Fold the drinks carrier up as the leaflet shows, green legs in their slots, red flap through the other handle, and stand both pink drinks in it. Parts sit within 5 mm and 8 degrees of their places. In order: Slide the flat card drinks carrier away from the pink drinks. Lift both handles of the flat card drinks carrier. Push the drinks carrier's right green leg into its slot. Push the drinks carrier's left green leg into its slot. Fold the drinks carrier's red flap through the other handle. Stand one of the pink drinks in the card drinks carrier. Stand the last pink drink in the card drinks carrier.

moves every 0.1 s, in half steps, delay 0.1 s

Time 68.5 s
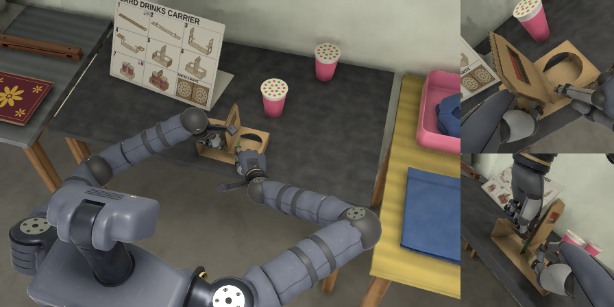C553 R494811469486592537494462592000t533578595i529610621m505540564r490537559l478537554e557742380 L472807480497596474473474407000t533422594i529390622m505460564r490462559l478462554e392778448

hold
hold
L502504499i501500500
L502506499
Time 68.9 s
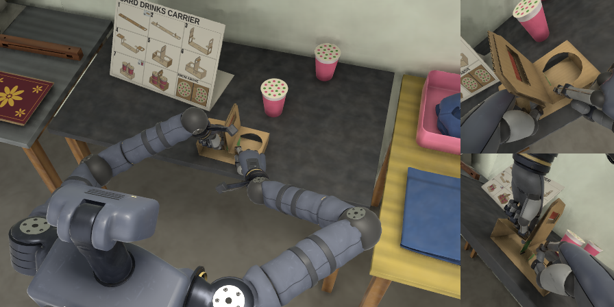C553 R494811469486592537494462592000t533578595i529610621m505540564r490537559l478537554e557742380 L472807480497596474473474407000t533422594i528391621m505460564r490462559l478462554e392778448

L502504501t499500501i501500500
Li501501500
hold
Li501499500
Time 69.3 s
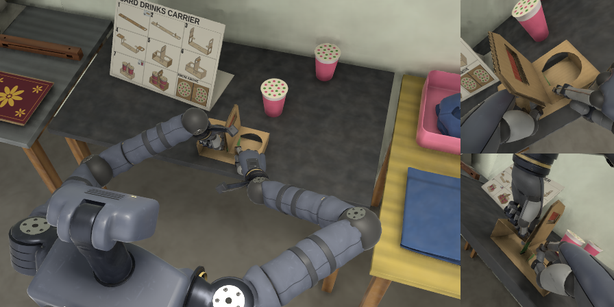C553 R494811469486592537494462592000t533578595i529610621m505540564r490537559l478537554e557742380 L472807480497596474473474407000t532422594i528391621m505460564r490462559l478462554e393778448

L500502500502500499500
L502504499512500497500
L504504499519500493500t500501501
L504502499513502495500
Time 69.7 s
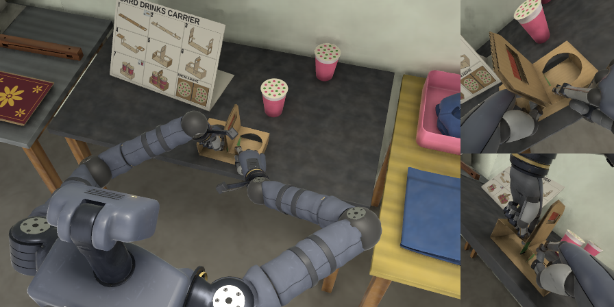C553 R494811469486592537494462592000t533578595i529610621m505540564r490537559l478537554e557742380 L472808480498597478473478406000t532421594i528391621m505460564r490462559l478462554e392779447

Ri500494502 L502502499
Lt501501501
L502502499500500500500
Li502499500
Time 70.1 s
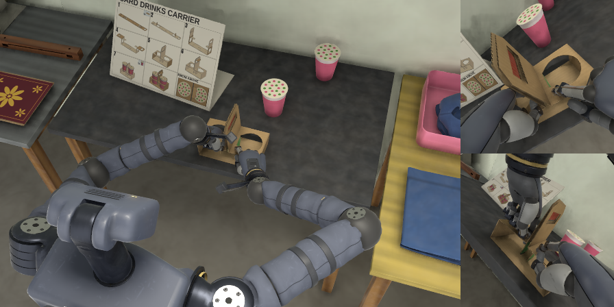C553 R494811469486592537494462592000t533578595i529610621m505540564r490537559l478537554e557742380 L473808480500599483472484405000t533422594i528391621m505460564r490462559l478462554e390780447

hold
hold
L500502500
L500506500i501500500
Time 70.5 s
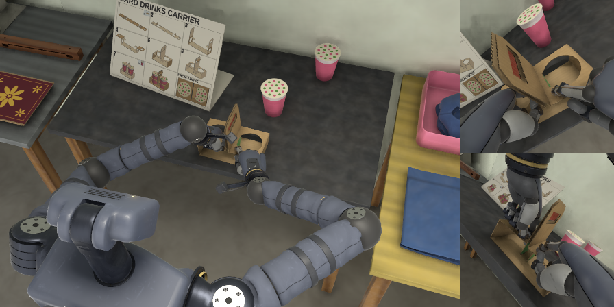C553 R494811469486592537494462592000t533578595i529610621m505540564r490537559l478537554e557742380 L473808480500599484472484405000t533422594i529390621m505460564r490462559l478462554e390780447

L500508500
Ri499495502 L500508500
Lt500501502
hold
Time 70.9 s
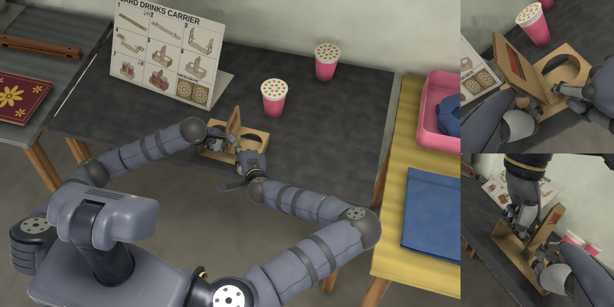C553 R494811469486592537494462592000t533578595i529610621m505540564r490537559l478537554e557742380 L473809480500599484472484405000t533422594i529390621m505460564r490462559l478462554e390780447

Li501500500
Lt499502502i500501500
Ri500495502 L499504502i500501500
L499506502
L500508500
L498510501
Lt499502503
L495506503
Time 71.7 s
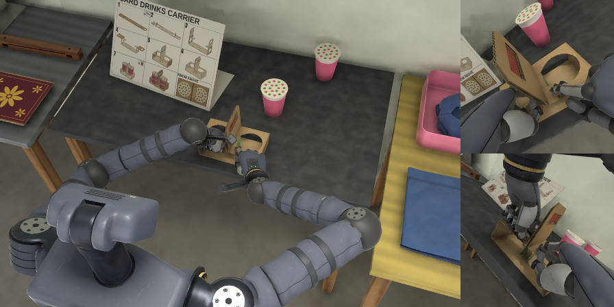C553 R494811469486592537494462592000t533578595i529610622m505540564r490537559l478537554e557742380 L473809480501599484471485405000t533422593i529390621m505460564r490462559l478462554e390781446

L489504507t499502504
L486502508
L484500508t500502504
Lt500502504
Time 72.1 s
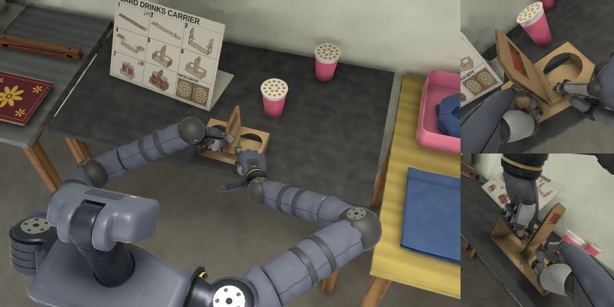C553 R494811469486592537494462592000t533578595i529610622m505540564r490537559l478537554e557742380 L472809481501599484471485405000t532422594i529390621m505460564r490462559l478462554e388781447

Ri500495501 L494500502i499500500
L496492501
Ri499495501 L496486501
L501488502t499500500
